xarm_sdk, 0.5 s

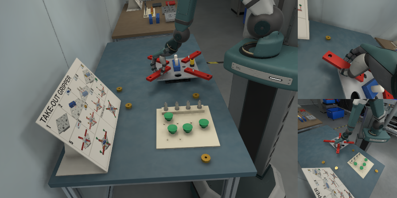R 191 -421 98, 20 1 -98, -2 -100 -2, 27, tips 15 26 124, 23 68 125, 6 68 125. Base. Camera 860 272 642, -52 -62 -59, -71 70 -11
arm.set_servo_cartesian([190.8, -420.7, 98.4, -179.0, -11.4, -1.3])
arm.set_gripper_position(238)
arm.move_thumb(15.2, 26.0, 124.1)
arm.move_index(23.5, 67.7, 124.9)
arm.move_middle(6.2, 68.0, 124.5)
base.move(0.0, 0.0, 0.0)

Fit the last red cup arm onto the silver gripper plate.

arm.set_servo_cartesian([190.7, -420.9, 86.4, -179.0, -11.5, -1.3])
arm.set_gripper_position(108)
arm.move_thumb(16.7, 42.9, 119.4)
arm.move_index(22.6, 59.2, 122.7)
arm.move_middle(5.6, 59.5, 121.8)
